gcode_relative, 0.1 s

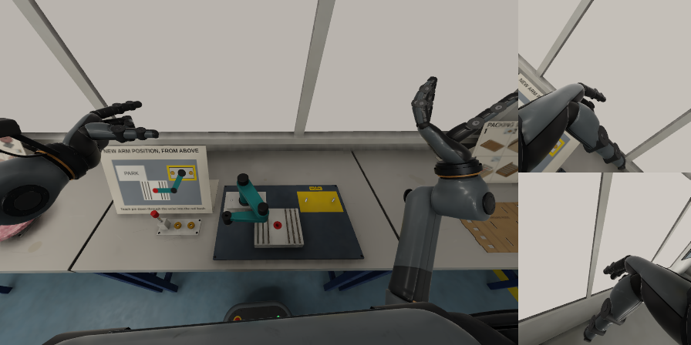R 445 -438 535, 34 -28 90, 74 66 -8, 96, tips 17 -13 122, 29 106 123, 6 107 125, -18 107 121. L 477 225 479, 55 -82 -17, -83 -56 -1, 71, tips 17 13 122, 29 -105 124, 6 -44 75, -13 -40 67. Base. Head -4 49. Camera 128 -5 688, 66 -4 -75, -7 -100 0

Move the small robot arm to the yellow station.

T1 G91 G1 X17.3 Y5.8 Z-14.2 A13.3 B0.3 C8.8 S96.0
T2 G91 G1 X0.0 Y0.0 Z0.0 A0.0 B0.0 C0.0 S70.7
